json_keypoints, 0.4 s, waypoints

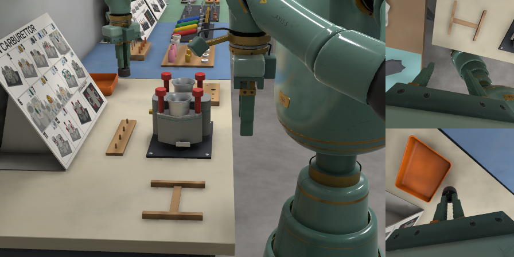R 465 -522 85, -1 0 -100, -85 -53 0, 13. L 325 245 193, 0 0 -100, -28 -96 0, 72. Base. Camera 590 1008 529, -20 -89 -40, -98 22 -1
{"right": {"points": [465.4, -522.8, 204.5, 478.8, -513.6, 84.5, 450.7, -531.0, 84.6]}, "left": {"points": [324.8, 245.2, 313.4, 311.7, 201.4, 193.3, 337.4, 289.6, 193.4]}, "base": [0.0, 0.0, 0.000]}

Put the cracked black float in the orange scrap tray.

{"right": {"points": [504.1, -530.0, 204.6, 516.6, -521.7, 84.6, 490.8, -537.7, 84.7]}, "left": {"points": [324.7, 245.3, 313.4, 311.7, 201.5, 193.3, 337.4, 289.6, 193.4]}}
